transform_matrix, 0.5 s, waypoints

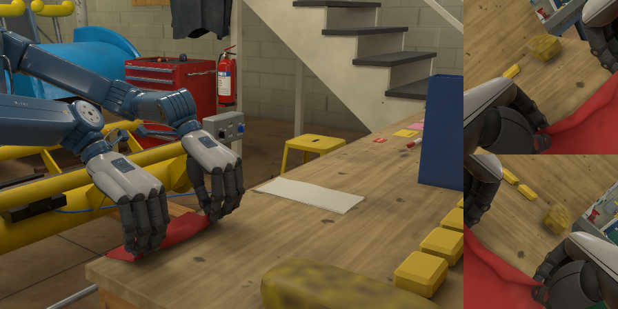R 603 -471 902, 9 -8 -99, 77 -63 12, 0, tips 22 63 175, 30 82 178, 5 78 177, -18 75 172, -39 79 155. L 749 -330 899, 7 -9 -99, -63 77 -12, 0, tips 21 -57 176, 30 -76 178, 5 -72 177, -18 -78 172, -39 -73 155. Camera 682 -1381 1345, 10 96 -28, 99 -11 -1
right matrix: 0.635 0.767 0.090 0.603 0.772 -0.630 -0.084 -0.471 -0.008 0.123 -0.992 0.902; gripper: 0.000; thumb: 0.022 0.063 0.175; index: 0.030 0.082 0.178; middle: 0.005 0.078 0.177; ring: -0.018 0.075 0.172; little: -0.039 0.079 0.155
left matrix: -0.772 -0.632 0.068 0.749 -0.636 0.766 -0.095 -0.330 0.008 -0.116 -0.993 0.899; gripper: 0.000; thumb: 0.021 -0.057 0.176; index: 0.030 -0.076 0.178; middle: 0.005 -0.072 0.177; ring: -0.018 -0.078 0.172; little: -0.039 -0.073 0.155

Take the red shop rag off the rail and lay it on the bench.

right matrix: 0.637 0.764 0.103 0.655 0.771 -0.631 -0.085 -0.522 0.000 0.134 -0.991 0.894; gripper: 0.001; thumb: 0.022 0.070 0.172; index: 0.029 0.077 0.176; middle: 0.005 0.076 0.176; ring: -0.018 0.076 0.172
left matrix: -0.768 -0.635 0.085 0.801 -0.641 0.760 -0.108 -0.381 0.004 -0.137 -0.991 0.892; thumb: 0.022 -0.067 0.173; index: 0.029 -0.068 0.175; middle: 0.006 -0.070 0.176; ring: -0.018 -0.078 0.173
